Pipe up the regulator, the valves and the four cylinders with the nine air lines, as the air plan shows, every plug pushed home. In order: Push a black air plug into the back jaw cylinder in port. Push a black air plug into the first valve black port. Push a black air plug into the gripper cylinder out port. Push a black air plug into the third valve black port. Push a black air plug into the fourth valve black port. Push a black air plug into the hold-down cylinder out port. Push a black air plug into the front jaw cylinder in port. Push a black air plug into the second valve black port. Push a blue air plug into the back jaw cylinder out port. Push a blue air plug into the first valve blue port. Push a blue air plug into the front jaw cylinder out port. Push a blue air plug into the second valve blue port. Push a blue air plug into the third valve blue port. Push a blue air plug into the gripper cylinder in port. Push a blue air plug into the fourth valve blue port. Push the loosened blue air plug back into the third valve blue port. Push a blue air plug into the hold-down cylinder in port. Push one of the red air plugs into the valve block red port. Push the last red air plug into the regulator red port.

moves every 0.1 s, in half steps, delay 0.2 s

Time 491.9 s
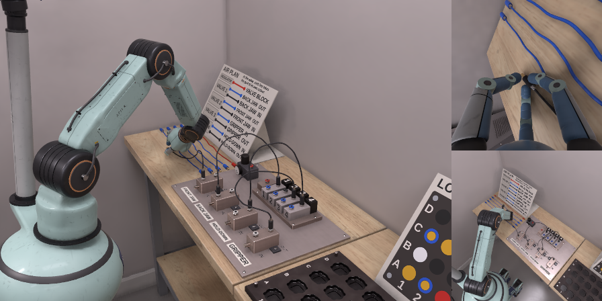C526 R446683642455562564535578449014t500481646i511504649m486505648e447574558

Ri485500493
R500502500
hold
hold
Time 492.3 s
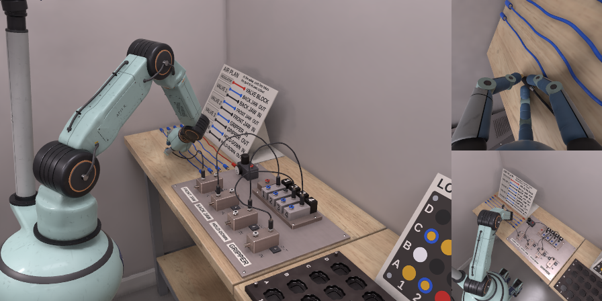C526 R446683642455562564535578449013t500481646i506504648m483506649e447574558

Ri503501499
R500500500m506500498
R500498500i500501500m502500500
R502494500t500499500m497501500
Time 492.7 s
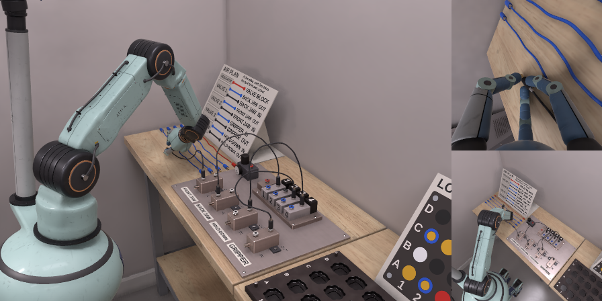C526 R446683642455562564535578449014t500481646i507503647m483505649e447574558

Rt500496500i499501500m495501500
R500498500t500497500i501501500m495502500
R496500498t500501500
R494500497t500503500i509505500m499502499
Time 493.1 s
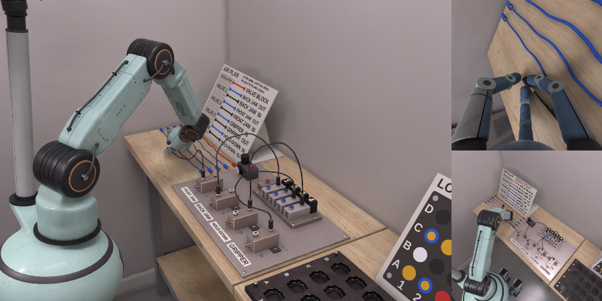C526 R446682642455562564535578449017t500479646i508504647m481506648e447574557

R494502497m501502499
R498504498
hold
Rm501501500
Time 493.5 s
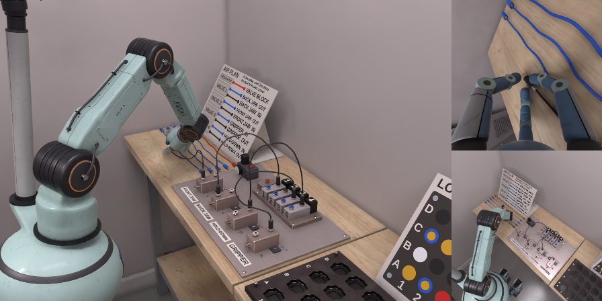C526 R445682642455562564535578449022t500481646i515508647m480509648e447573557

Ri501502500m502501500
Ri501502500
hold
hold
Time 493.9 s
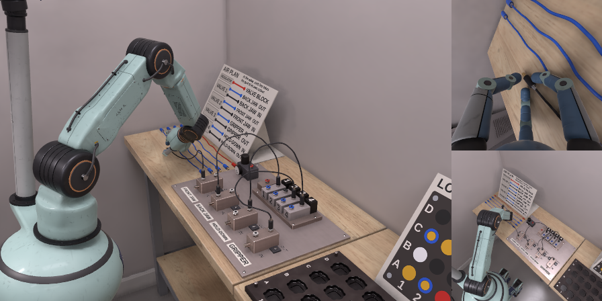C526 R445682642455562564535578449022t500481646i516509646m481509647e447574557

Ri502503501
hold
Rm500502500
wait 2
R500498502498500500500m500502500
R500496504494498501500i502503501
R498496504m500501500
R496500504i501502500m501499499
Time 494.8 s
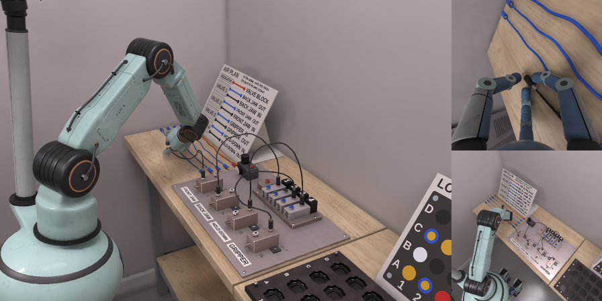C526 R445682642455563564535578448023t500481646i517510647m482510647e446573557

hold
R498504502m501499500
Ri499500500
R500504500
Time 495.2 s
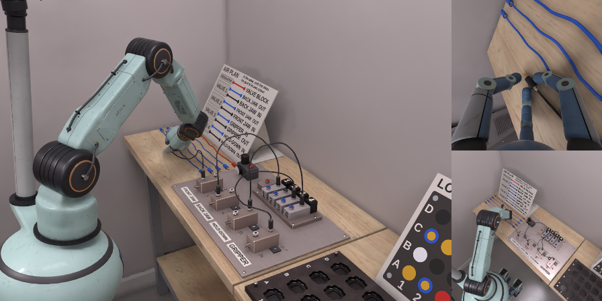C526 R445682642455564562535577447023t500481646i517511646m483510646e446573558

hold
hold
R498502500i500501501
hold
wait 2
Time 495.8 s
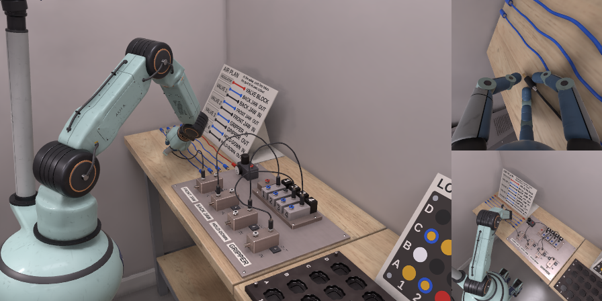C526 R445682642455564562536577447022t500481646i517509647m483509647e446573558

Ri499502500
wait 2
Ri493497500m507496501
hold
Rm508496500
Ri496499500m508496498
Rm512495495
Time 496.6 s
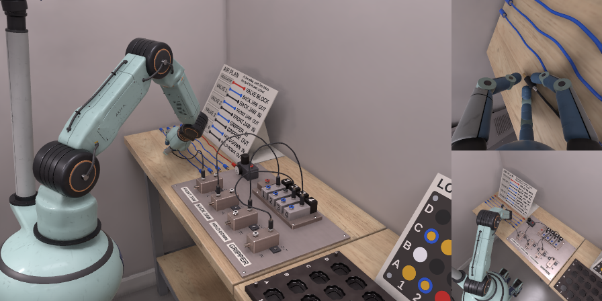C526 R444683642455564562536577447016t500481646i513507648m487506649e446574558

Ri496499499
Ri494499498m509498497
Ri493498498m506501499
Ri492498497m504502499
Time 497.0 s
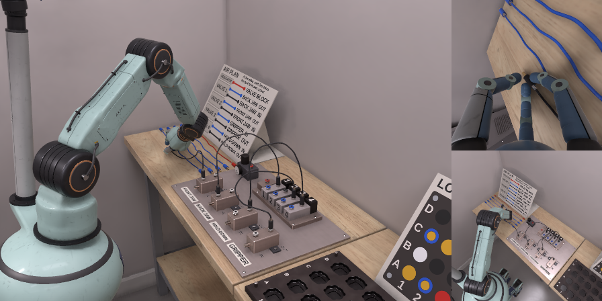C526 R444683642455564562535577447013t500481646i515507649m491502647e446574558

Rm504503499
hold
hold
hold
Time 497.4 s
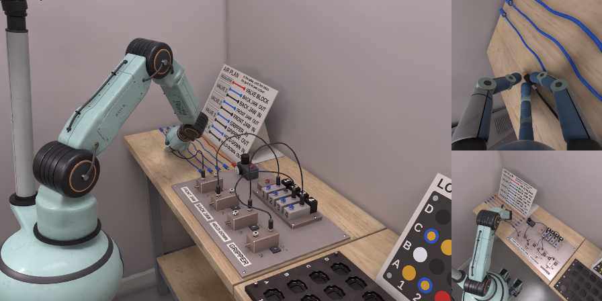C526 R444683642455564562535577447014t500481646i514506649m490504648e446574558

hold
Rt500501500i501503497m494505497
Ri502503497m493506497
Rm493506497
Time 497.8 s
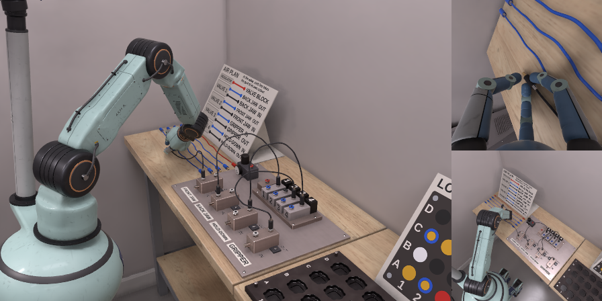C526 R444683642455564562535577447014t500481646i514506649m490505648e446574558

Ri502503499
Ri502503500m500500501
hold
Rm502498502
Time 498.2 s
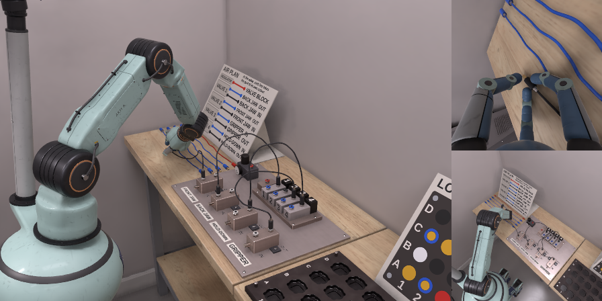C526 R444682642455564562535577447020t500482646i515508645m483510646e446574558

Ri501502501
Rm501499500
R502502502i501502502
hold
hold
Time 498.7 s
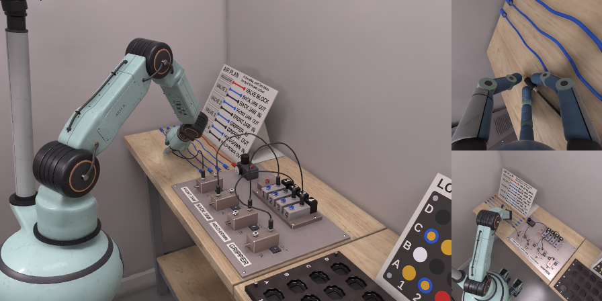C526 R445683642455564562536577447019t500482646i515509646m485509647e446574558

hold
Ri502503502
hold
hold
hold
